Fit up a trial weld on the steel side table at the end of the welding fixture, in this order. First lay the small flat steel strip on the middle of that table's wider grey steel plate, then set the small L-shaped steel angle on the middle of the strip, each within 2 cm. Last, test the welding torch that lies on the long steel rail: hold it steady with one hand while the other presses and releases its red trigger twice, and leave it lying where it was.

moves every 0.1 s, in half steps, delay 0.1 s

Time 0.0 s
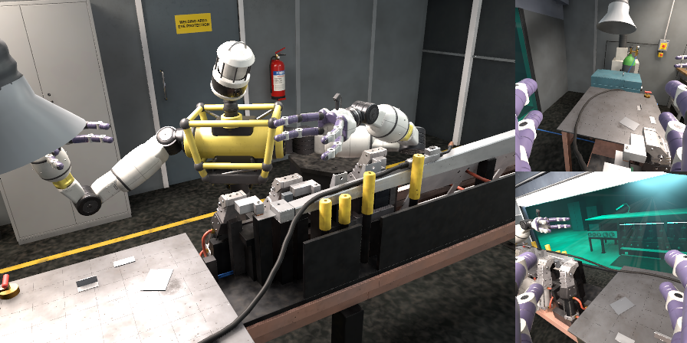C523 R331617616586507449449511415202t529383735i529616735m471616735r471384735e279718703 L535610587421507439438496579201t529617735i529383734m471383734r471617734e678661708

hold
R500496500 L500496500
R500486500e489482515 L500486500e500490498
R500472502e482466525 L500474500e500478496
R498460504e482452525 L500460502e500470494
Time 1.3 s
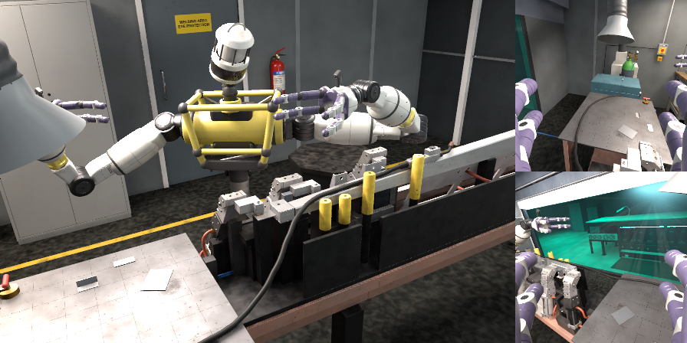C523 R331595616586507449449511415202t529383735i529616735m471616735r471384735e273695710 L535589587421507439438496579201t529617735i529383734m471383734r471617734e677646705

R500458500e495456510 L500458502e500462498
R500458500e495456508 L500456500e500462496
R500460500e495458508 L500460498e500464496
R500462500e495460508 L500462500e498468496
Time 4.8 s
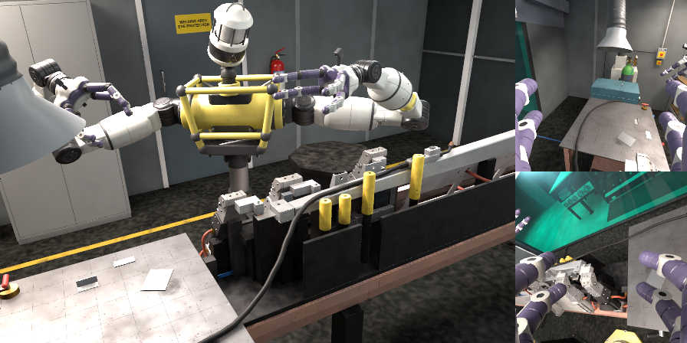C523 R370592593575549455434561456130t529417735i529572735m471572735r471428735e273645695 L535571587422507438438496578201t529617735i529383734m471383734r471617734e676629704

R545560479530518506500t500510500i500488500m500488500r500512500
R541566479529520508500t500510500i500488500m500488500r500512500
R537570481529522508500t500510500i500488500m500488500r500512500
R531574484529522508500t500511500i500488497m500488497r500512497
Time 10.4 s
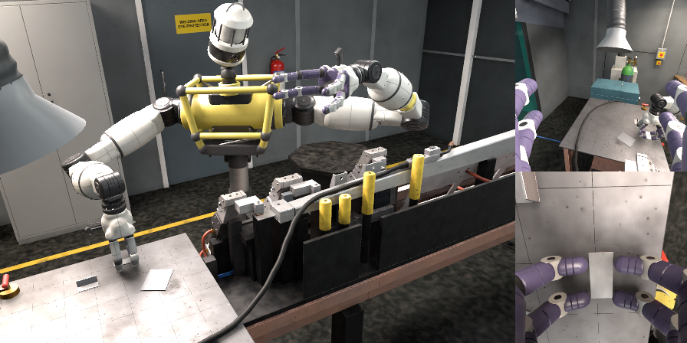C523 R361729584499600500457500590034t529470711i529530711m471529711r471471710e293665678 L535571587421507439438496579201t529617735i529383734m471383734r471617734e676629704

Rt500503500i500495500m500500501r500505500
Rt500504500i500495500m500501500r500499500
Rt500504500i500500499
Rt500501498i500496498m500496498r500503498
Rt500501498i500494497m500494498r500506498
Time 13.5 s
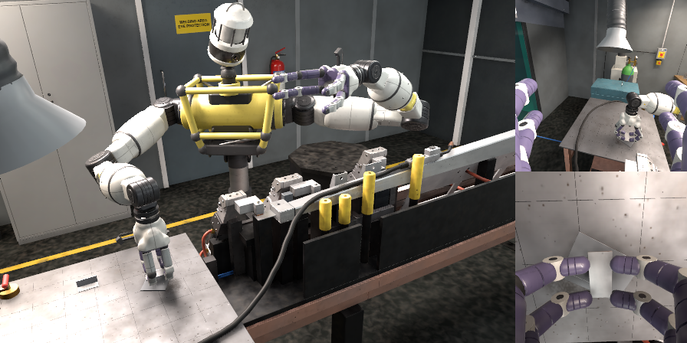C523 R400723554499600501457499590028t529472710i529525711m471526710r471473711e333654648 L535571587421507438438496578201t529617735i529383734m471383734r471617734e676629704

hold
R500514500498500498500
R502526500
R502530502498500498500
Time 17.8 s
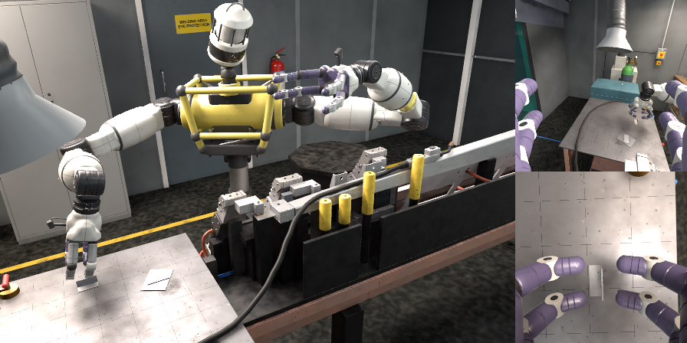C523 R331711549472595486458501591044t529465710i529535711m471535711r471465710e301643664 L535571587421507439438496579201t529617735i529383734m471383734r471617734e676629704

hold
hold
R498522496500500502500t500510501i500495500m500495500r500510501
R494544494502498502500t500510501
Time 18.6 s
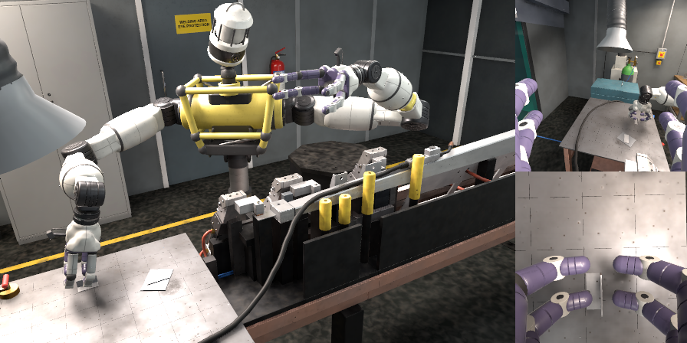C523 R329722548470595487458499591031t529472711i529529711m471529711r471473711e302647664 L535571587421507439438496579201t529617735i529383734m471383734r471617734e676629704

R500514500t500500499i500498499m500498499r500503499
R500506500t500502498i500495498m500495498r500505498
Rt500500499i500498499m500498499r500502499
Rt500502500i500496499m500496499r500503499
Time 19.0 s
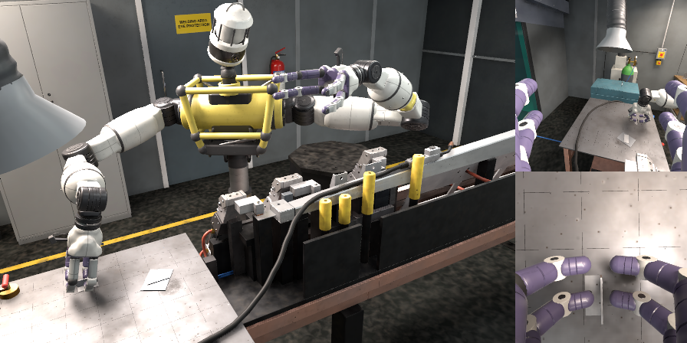C523 R329725547470594486457499590025t529474710i529524710m471524710r471477710e302649664 L535571587421507439438496579201t529617735i529383734m471383734r471617734e676629704

Rt500504501i500496501m500497501r500504501
Rm500497501
Rt500504500i500496501m500496501r500504501
Rt500504500i500495500m500496500r500505500
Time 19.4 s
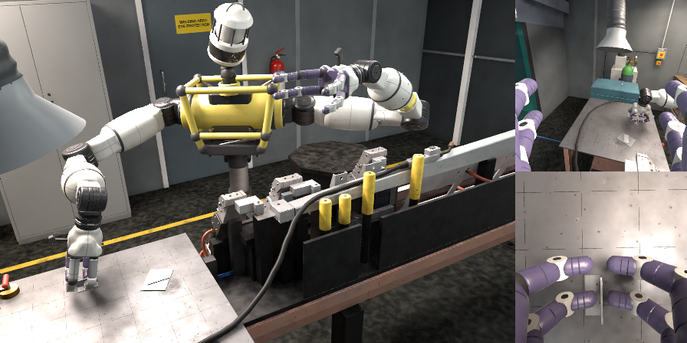C523 R329725548470594486457499590016t529478710i529520710m471520710r471481710e302649665 L535571587421507439438496579201t529617735i529383734m471383734r471617734e676629704

Rt500504500i500495500m500495500r500505500
Rt500504500i500495500m500495500r500505500
Rt500504500i500495500m500495500r500505500
Rt500504500i500495500m500495500r500505500
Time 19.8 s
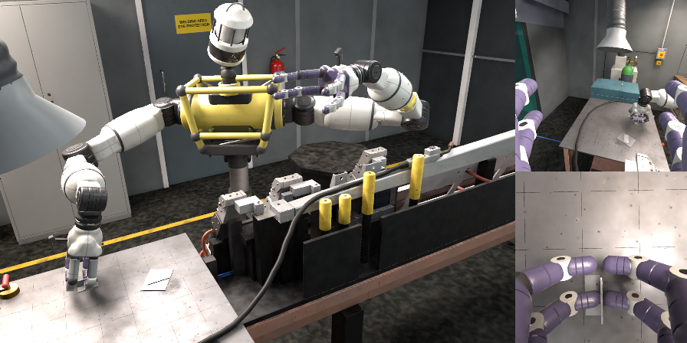C523 R329725548470594486457499590006t529483710i529514710m471515710r471486711e302649665 L535571587421507439438496579201t529617735i529383734m471383734r471617734e676629704

Rt500504500i500496500m500501500r500500499
Rt500504500m500501500r500499499
Rt500505500
Rt500501498i500497498m500496498r500505498
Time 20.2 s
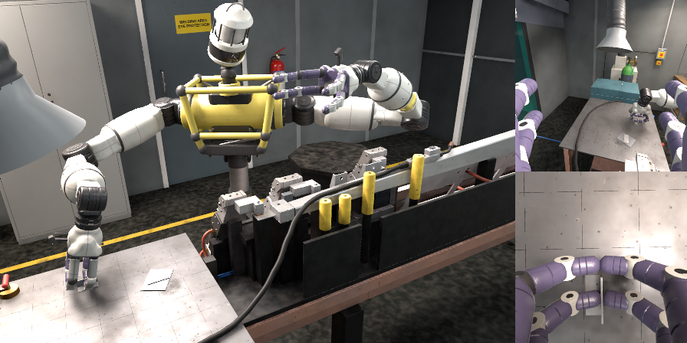C523 R329725548470594486457499590000t529487711i529510711m471514711r471487711e302649665 L535571587421507439438496579201t529617735i529383734m471383734r471617734e676629704

Rt500500498
Ri500496498m500495499r500505499
Rm500495499
R500496500t500502500
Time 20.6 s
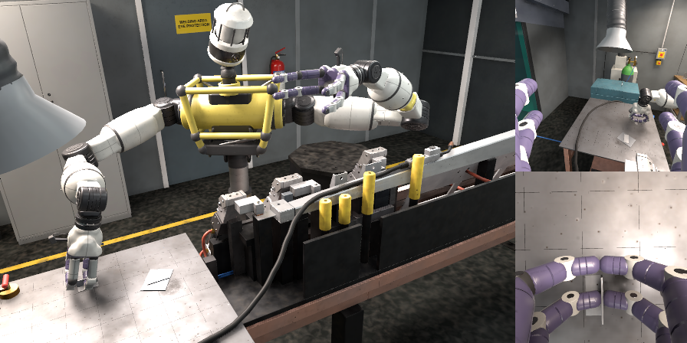C523 R329725548470594486457499590000t529487710i529509710m471513711r471489711e302649665 L535571587421507439438496579201t529617735i529383734m471383734r471617734e676629704

R500482502r500504498
R504466502t500502499
R526452504500500498500
R555452506500500498500t500501499
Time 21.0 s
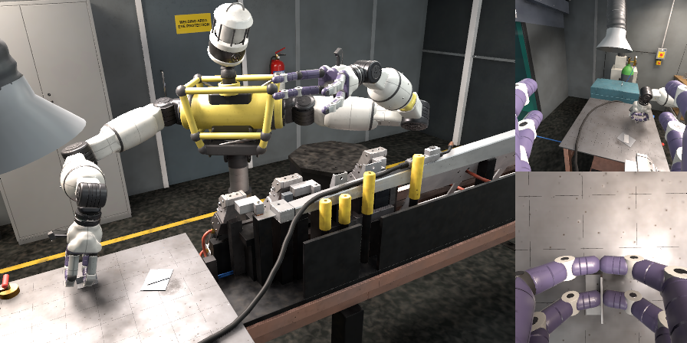C523 R330720548470594486457500590000t529487711i529509711m471513712r471488711e302647665 L535571587421507439438496579201t529617735i529383734m471383734r471617734e676629704

R585470508
R601494509
R609508510
R609510510i500498499
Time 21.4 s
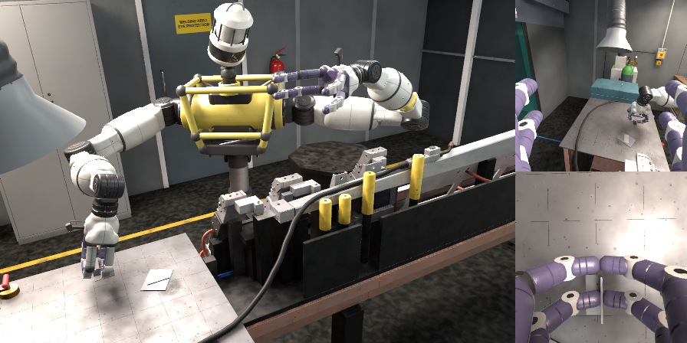C523 R348716549471594485457501590000t529487711i529509711m471513712r471488711e306646661 L535571587421507438438496578201t529617735i529383734m471383734r471617734e676629704

R609506510
R611506510t500501499
R599504509
R591506509
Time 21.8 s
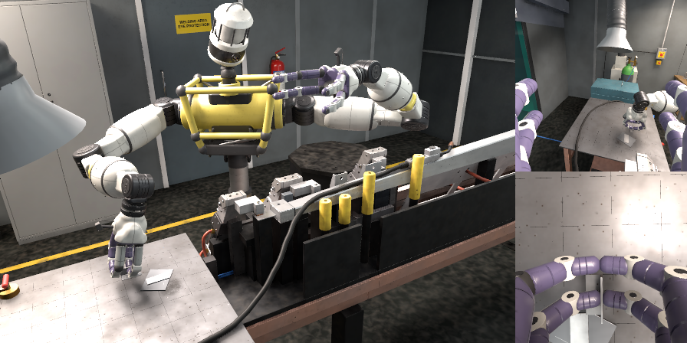C523 R371717551470594486457500590000t529487710i529509711m471513712r471488711e319647654 L535571587421507438438496578201t529617735i529383734m471383734r471617734e676629703

R581504508
R567504507
R550502504
R534502504e520510495
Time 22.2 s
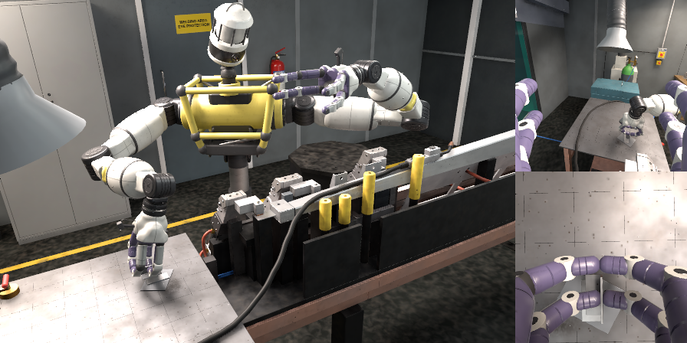C523 R388718553470594486457500590000t529487710i529509711m471513712r471488711e329648649 L535571587421507438438496578201t529617735i529383734m471383734r471617734e676629704

R516500501
hold
hold
hold
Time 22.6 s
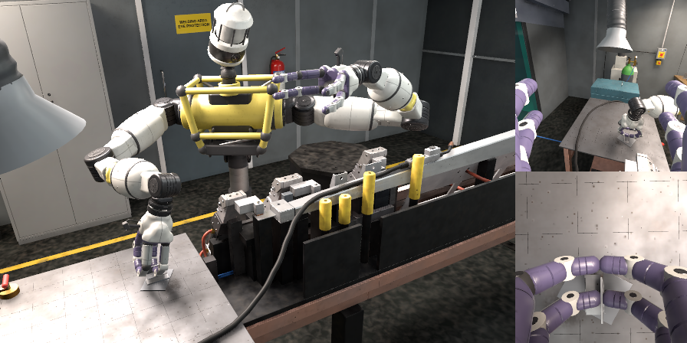C523 R391718553470594486457500590000t529487710i529509711m471513712r471488711e333649648 L535571587421507439438496579201t529617735i529383734m471383734r471617734e676629704

hold
R500512500
R500522500t500501499
R500524500
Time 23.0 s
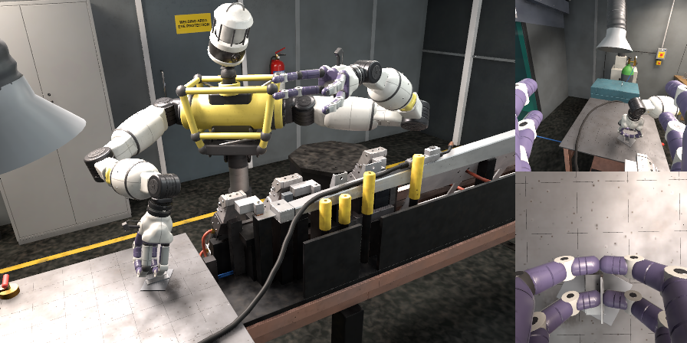C523 R391720553470595486457500590000t529487710i529509711m471513712r471488711e332650648 L535571587421507439438496579201t529617735i529383734m471383734r471617734e676629704

R500516500
hold
R500502500
hold
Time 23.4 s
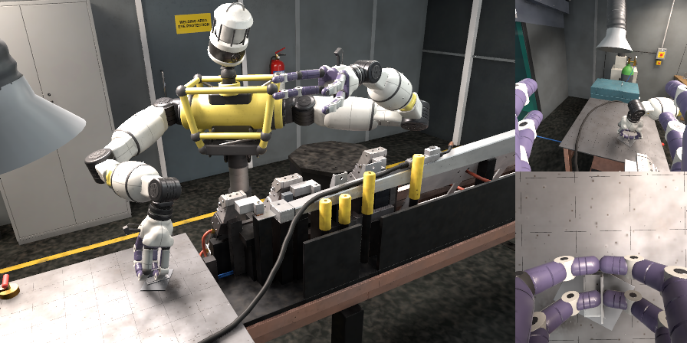C523 R391723553471595486457500590000t529487710i529509711m471513711r471489711e333651648 L535571587421507439438496579201t529617735i529383734m471383734r471617734e676629704

Rm500496498
hold
Rt500498500i500503499m500500498r500500499
Rt500492500i500510500m500506499r500493499
Rt500489500i500515500m500510499r500488499
Rm500510500r500489500
Rm500506500
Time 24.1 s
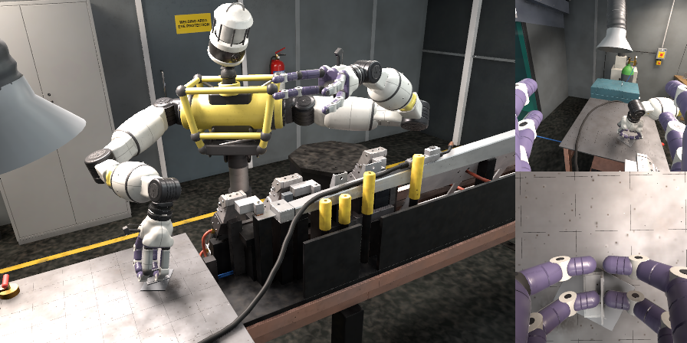C523 R391723553471595486457500590013t529479710i529518710m471518710r471483710e332652648 L535571587421507439438496579201t529617735i529383734m471383734r471617734e676629704

hold
Rt500501500i500500501
Ri500499500
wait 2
R500476500t500488500i500512500m500512500r500488500 L519500509502500496500t500488500i500512500m500512500r500488500
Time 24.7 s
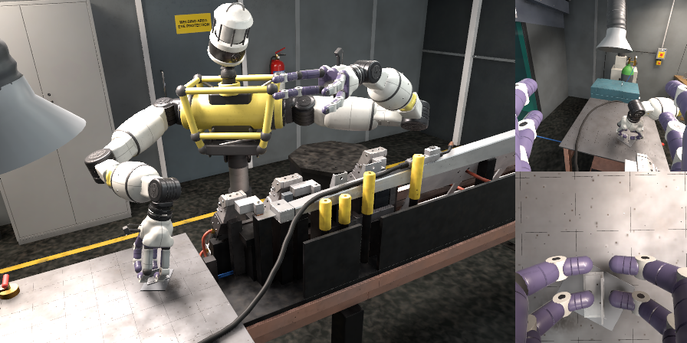C523 R391723553471595486457500590022t529476710i529524711m471524710r471476710e332652648 L535571587421507439438496579201t529617735i529383734m471383734r471617734e676629704

R502448502t500484510i500524522m500524522r500476522 L537502519504502494500
R511418509498498498500t500471523i500527521m500527521r500473521e488440495 L558500532505502490500t500490500i500511500m500511500r500489500
R521406517496494496500t500466521i500534517m500534517r500466517e476412498 L567500537507504487500t500494500i500511500m500511500r500489500
R534404526495490492500t500459512i500537506m500536506r500464506e472412502 L573500539509504485500t500495500i500511500m500511500r500489500
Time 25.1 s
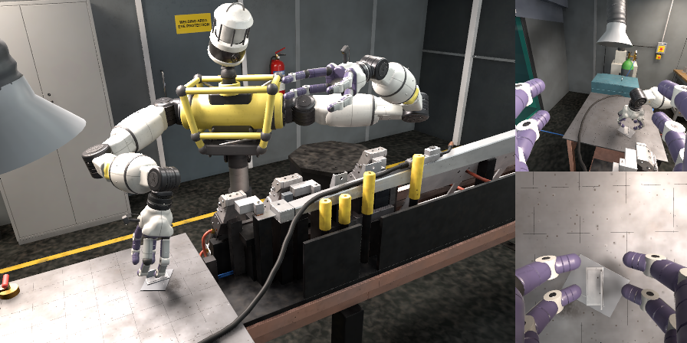C523 R392711554471594484456502590074t529451728i529550731m471550730r471450731e331646648 L544572591421512439439497579181t529604735i529397735m471397735r471603735e679623714

R545408537495488490500t500466502i500540502m500539502r500461502e474436506 L579502542511504483500t500494500i500511500m500511500r500489500e506450586
R551414540495486488500t500463499i500539500m500534501r500466501 L579502544511504483500t500493500i500511500m500511500r500489500e501468564
R553416538495484488500t500470500i500530500m500535500r500465500 L579506540511504483500t500492500i500511500m500511500r500489500e500478558
R553412538495484488500t500479501i500520500 L581508540511504483500t500492500i500511500m500511500r500489500e500484552
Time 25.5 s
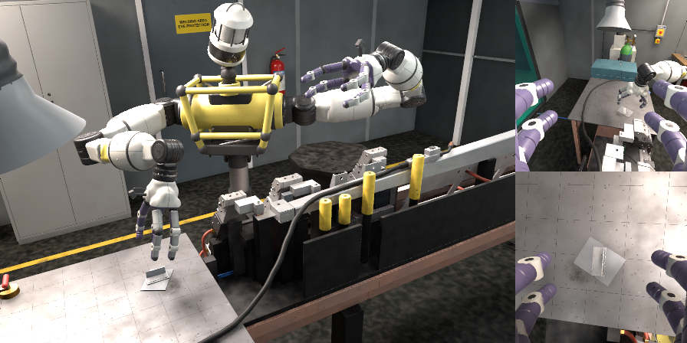C523 R402692561480595474448512584174t529401735i529601735m471598735r471402735e325631649 L561573600422524443441498580157t529595735i529412735m471412735r471588735e681611734

R553410540495486490500t500491500i500511499m500513499e488434507 L581510544511504483500t500492500i500511500m500511500r500489500e497484544
R553412540495486490500t500494500i500505500e490430507 L581514542511504481500t500491500i500511500m500511500r500489500
R553414540495486488500t500494499e492446507 L579518540511504481500t500491500i500511500m500511500r500488500
R553416540495484486500t500497499e496466504 L577520541513504483500t500491500i500512500m500512500r500488500
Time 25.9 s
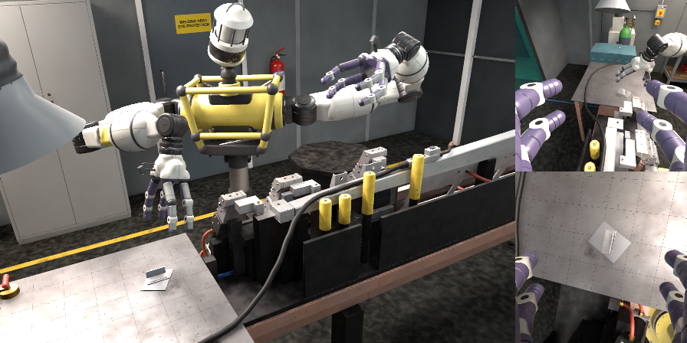C523 R414673570489594466439521577202t529384735i529617734m471617734r471384735e321620651 L578576609423536447443500582132t529584735i529426735m471426735r471575735e680607746

R553414540495484488500t500501500 L573522541513504483500t500490500i500512500m500512500r500488500
R557420542495482488500t500502500 L575526539511504481500t500490500i500512500m500512500r500488500
R561422544493482488500t500501500 L577530539511504481500t500490500i500512500m500512500r500488500
R561426546493482486500 L575530539513502483500t500489500i500512500m500512500r500488500
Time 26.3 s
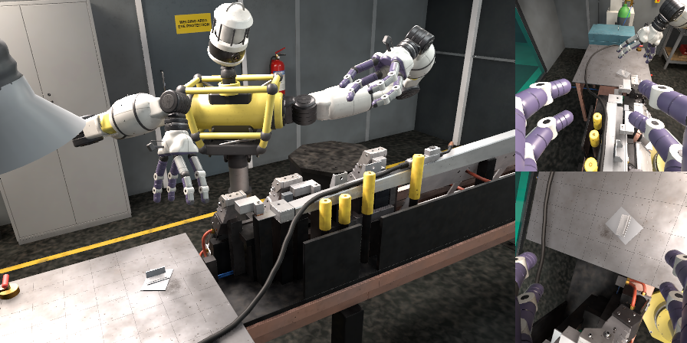C523 R426655578502592460433531567202t529383735i529617735m471617734r471384735e320613652 L595581618427547451445501583105t529571735i529440735m471440735r471560735e679605756

R566428549491480487500 L573532539513502483500t500489500i500512500m500512500r500488500
R568432551491480487500 L573536539511504483500t500488500i500512500m500512500r500488500
R570436551491480485500 L575536537511504483500t500488500i500511500m500511500r500489500
R572440551491478485500 L575538537513504481500t500488500i500506500m500506500r500494500
